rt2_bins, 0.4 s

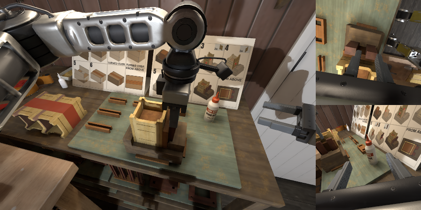R 474 -223 145, 41 89 -20, 91 -42 0, 75. L 365 36 173, 0 -1 -100, -100 -1 0, 31. Base. Head 14 42. Camera 121 20 431, 72 18 -67, 24 -97 0

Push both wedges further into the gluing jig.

0 128 128 128 128 128 128 81 145 132 130 128 131 128 184 128 128 128 128 128
